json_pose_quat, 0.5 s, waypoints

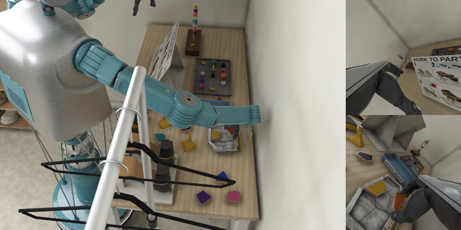R 435 -550 49, 0 0 -100, 67 74 0, 51, tips 15 13 124, 21 76 125, 4 81 125. L 532 60 345, 0 0 -100, -100 0 0, 96, tips 15 12 123, 21 -106 124, 4 -106 125. Base. Camera -398 -968 1064, 51 47 -72, 67 -74 0
{"right": {"position": [0.435, -0.550, 0.049], "rotation": [0.001, -0.357, -0.934, 0.000], "gripper": 0.051, "thumb": [0.015, 0.013, 0.124], "index": [0.021, 0.076, 0.125], "middle": [0.004, 0.081, 0.125]}, "left": {"position": [0.532, 0.060, 0.345], "rotation": [0.001, -0.707, 0.707, 0.000], "gripper": 0.096, "thumb": [0.015, 0.012, 0.123], "index": [0.021, -0.106, 0.124], "middle": [0.004, -0.106, 0.125]}, "base": [0.000, 0.000, 0.000]}

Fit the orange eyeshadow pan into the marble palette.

{"right": {"position": [0.433, -0.552, 0.044], "rotation": [0.009, -0.362, -0.932, -0.003], "gripper": 0.036, "thumb": [0.016, 0.026, 0.123], "index": [0.021, 0.072, 0.124], "middle": [0.004, 0.074, 0.125]}, "left": {"position": [0.532, 0.060, 0.344]}}
